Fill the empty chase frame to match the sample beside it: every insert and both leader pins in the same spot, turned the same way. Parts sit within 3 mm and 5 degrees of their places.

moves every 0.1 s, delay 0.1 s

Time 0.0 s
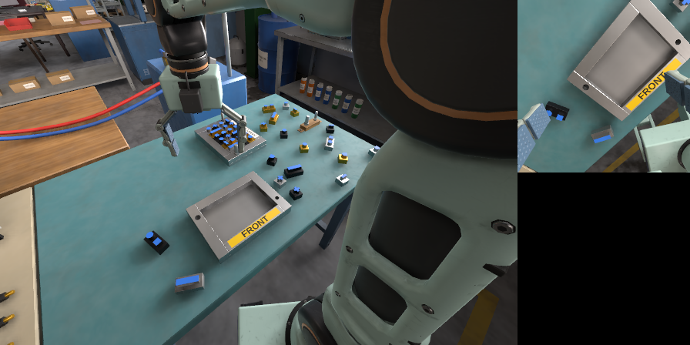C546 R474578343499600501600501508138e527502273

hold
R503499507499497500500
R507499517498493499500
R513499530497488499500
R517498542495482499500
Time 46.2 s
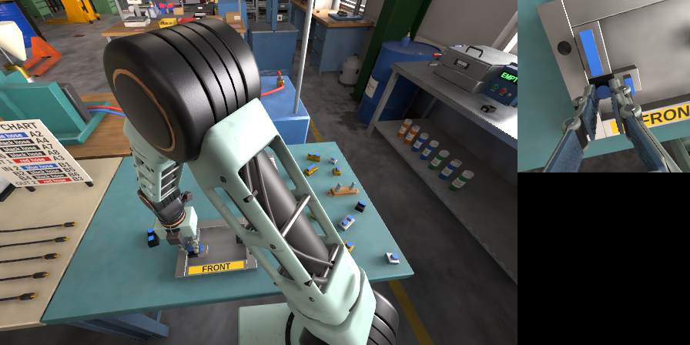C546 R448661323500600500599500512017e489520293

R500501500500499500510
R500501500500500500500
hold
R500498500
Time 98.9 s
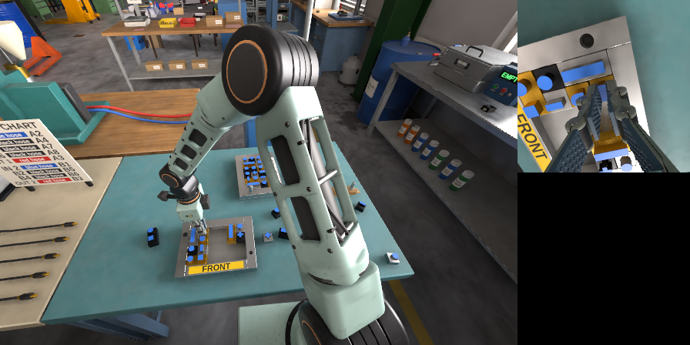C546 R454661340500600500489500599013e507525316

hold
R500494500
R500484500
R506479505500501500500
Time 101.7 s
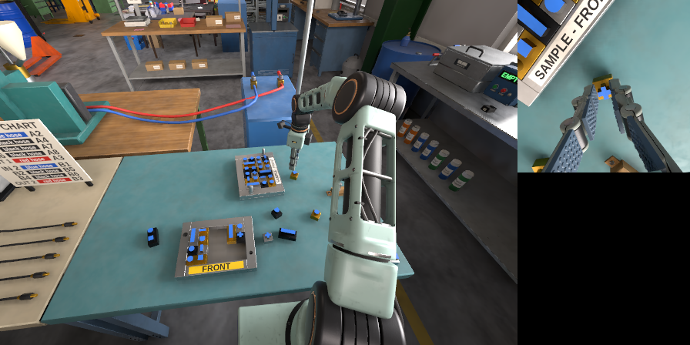C546 R541656415500600500541500591018e552546337

hold
hold
R500500500500500500516
hold
hold
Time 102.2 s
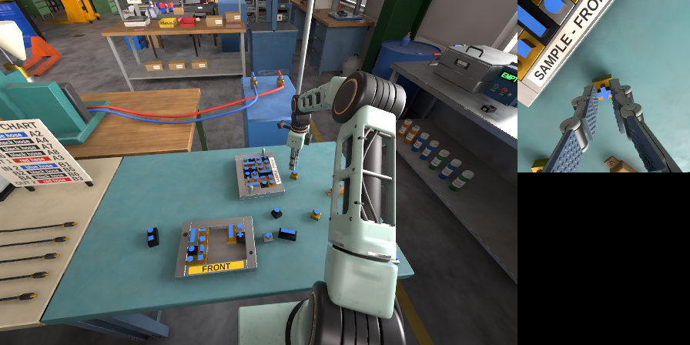C546 R541656415500600500541500591021e552546337

hold
R502505498
R507513494500499500500
R509518493
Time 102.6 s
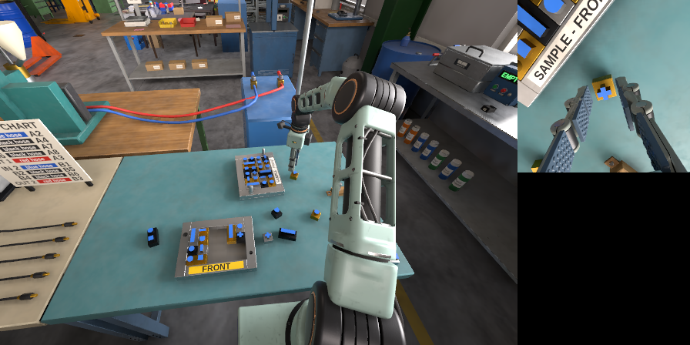C546 R542657415500600500541500591034e552546337

R506517496
R502511499
R500505500
hold
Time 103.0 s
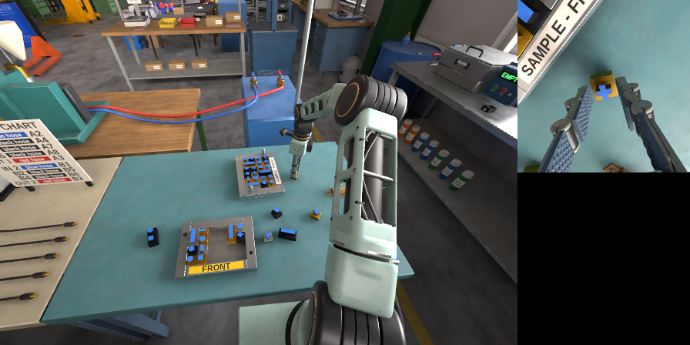C546 R544663413500600500541500591034e553548338

hold
R500500499500500500475
hold
R500500500
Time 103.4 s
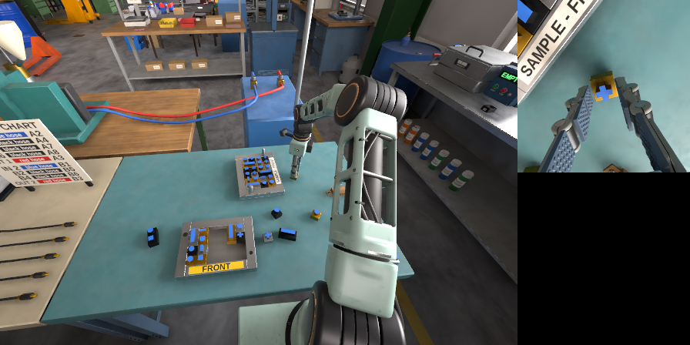C546 R544664412500600500541500591029e553548338

hold
hold
hold
R500490500
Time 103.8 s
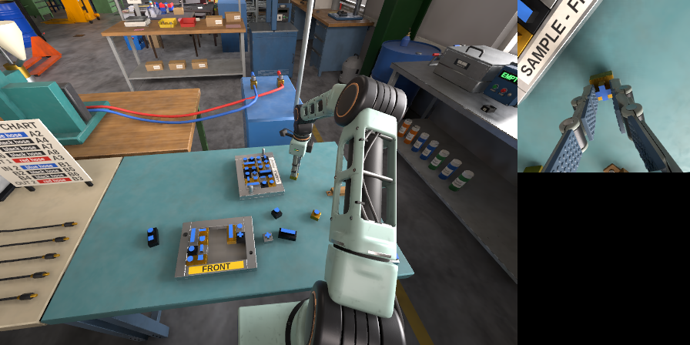C546 R544664413500600500541500591019e553548338

R500473501
R500468501
R500481500
hold
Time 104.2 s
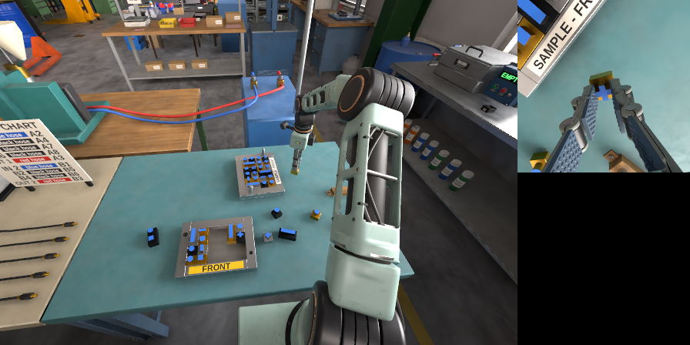C546 R544654413500600500541500591019e553544336

hold
hold
R491496486500497500500
R482493472500495500500
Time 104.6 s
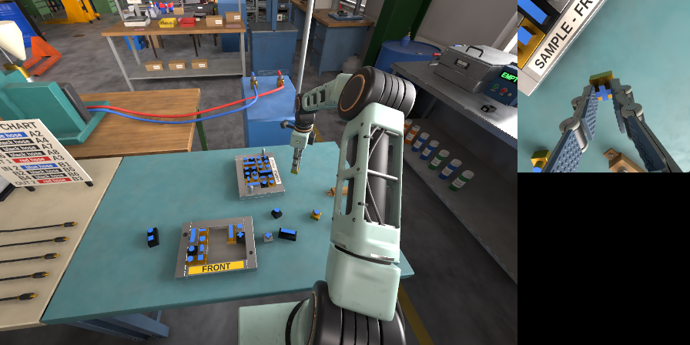C546 R544654412500600500540500592019e553544335

R474488461501494499500
R470488456500493500500
R468489453499493500500
R468490451498492500500
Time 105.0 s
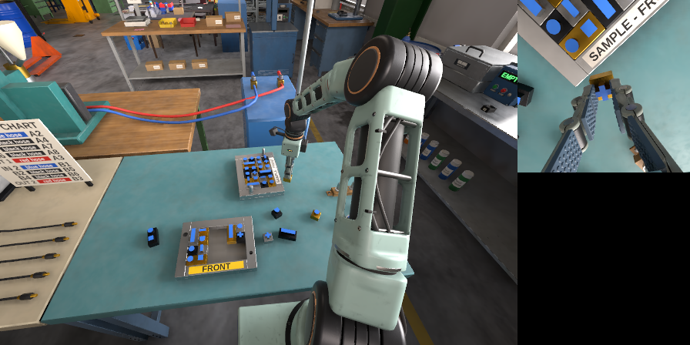C546 R532650395500600501531499595019e550531326

R467492451498492500500
R468494452499492500500
R467495451499492501500
R467495451499492501500
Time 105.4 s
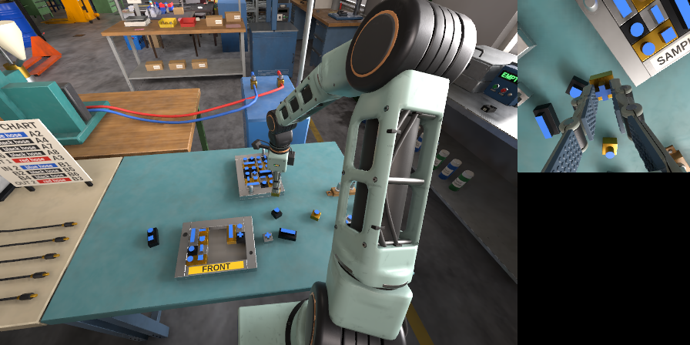C546 R518647373501600501519499598019e544519315

R468496452499493500500
R467497451499492500500
R467497451499492500500
R467498451499492500500
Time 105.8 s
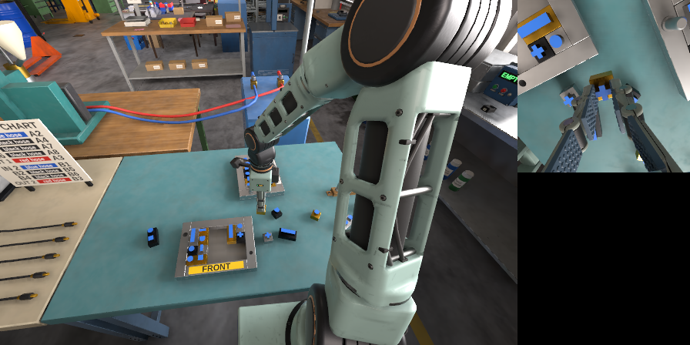C546 R504646352500600501508499600019e537512304

R467499452499492500500
R468500452499492500500
R470502455499493501500
R472503458499494501500
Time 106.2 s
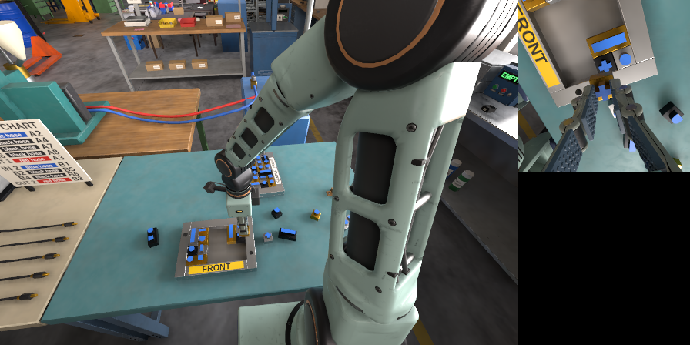C546 R488646329501600501495499600019e529507293

R478505468499495500500
R485507478500496500500
R492510488
R497510496
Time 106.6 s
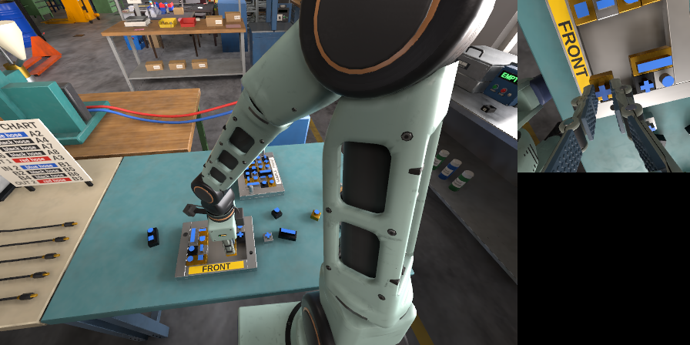C546 R481649318501600501489499599019e525507292

hold
R500501501
hold
hold
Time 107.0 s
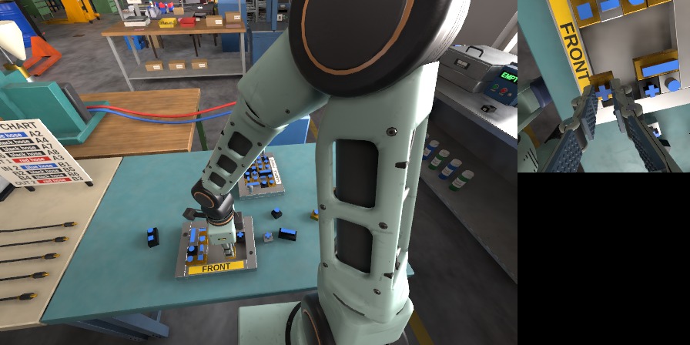C546 R481651318500600500489500599019e523508294

R500507502
R501513503
R501514502
R500512500
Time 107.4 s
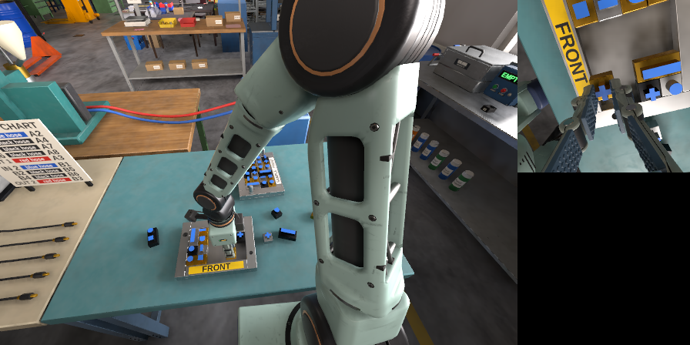C546 R481655319500600500489500599019e522509297

R500512498
R500511499
R500509499
R500506499
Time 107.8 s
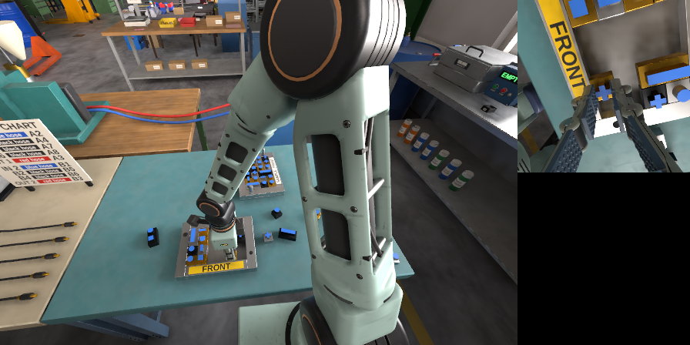C546 R481660318500600500489500599019e519512301

hold
hold
R500501500500500500529
hold
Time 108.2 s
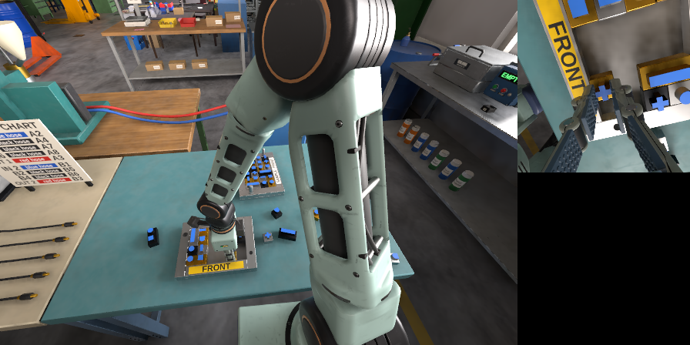C546 R481661318500600500489500599019e517513302

R500501500
hold
hold
hold
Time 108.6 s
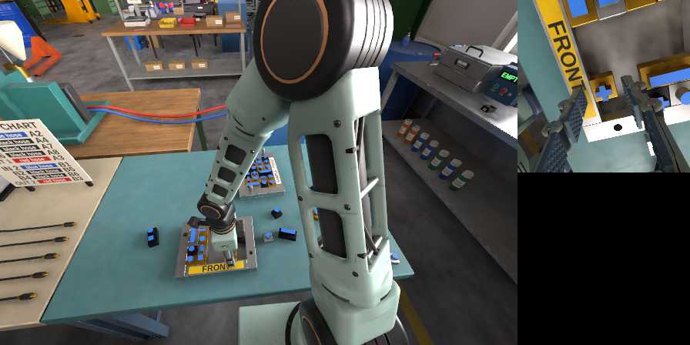C546 R481661318500600500489500599048e517513303

R500498500
R500489500
R503480501500501500500
R517480505499504500500
R532485511499509500500
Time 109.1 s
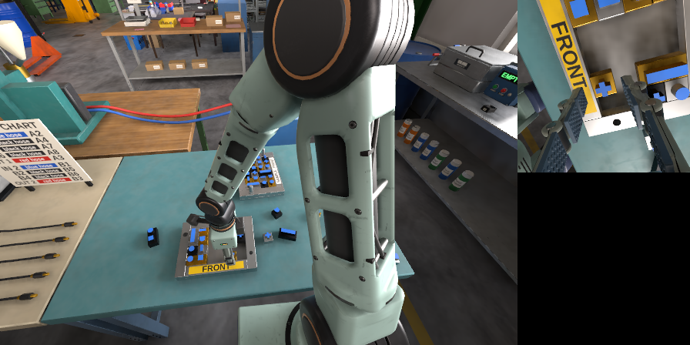C546 R481657318500600501490499599048e520511299

R546490517500513500500
R555493519500515500500
R560495520500517500500
R560496521500517500500
